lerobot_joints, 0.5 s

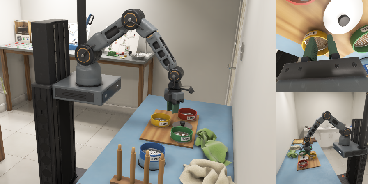R joints 2 45 98 0 37 -51, 537 -18 91, 0 0 -100, 76 -65 0, 27. Torso joints 588. Base. Camera 731 -1376 656, -26 91 -33, 96 28 4
{"j1.pos": 2.1, "j2.pos": 45.2, "j3.pos": 98.0, "j4.pos": -0.2, "j5.pos": 37.0, "j6.pos": -51.4, "grip.pos": 29, "t1.pos": 588.4, "forward.pos": 0.0, "left.pos": 0.0, "turn_left.pos": 0.0}

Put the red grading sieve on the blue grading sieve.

{"j1.pos": -10.5, "j2.pos": 48.9, "j3.pos": 91.6, "j4.pos": 0.3, "j5.pos": 39.7, "j6.pos": -39.3, "grip.pos": 29, "t1.pos": 588.4, "forward.pos": 0.0, "left.pos": 0.0, "turn_left.pos": 0.0}
